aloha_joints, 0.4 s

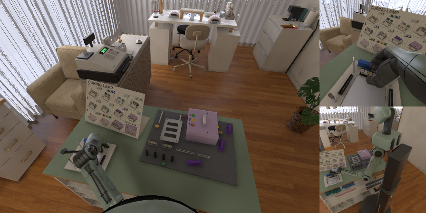R joints -34 10 93 -24 -62 67, 625 304 61, 23 37 -90, 92 -37 8, 32, tips 19 31 149, 31 82 150, 8 82 149, -14 48 79. Torso joints 715. Base. Camera 109 -13 867, 69 -11 -72, -16 -99 0
[-0.588, 0.177, 1.631, -0.411, -1.076, 1.161, 0.28, 0.019, 0.031, 0.149, 0.031, 0.082, 0.150, 0.008, 0.082, 0.149, -0.014, 0.048, 0.079, 0.715, 0.000, 0.000, 0.000]

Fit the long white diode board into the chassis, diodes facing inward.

[-0.572, 0.187, 1.748, -0.382, -1.192, 1.088, 0.29, 0.019, 0.031, 0.149, 0.030, 0.083, 0.149, 0.008, 0.082, 0.149, -0.014, 0.048, 0.079, 0.715, 0.000, 0.000, 0.000]
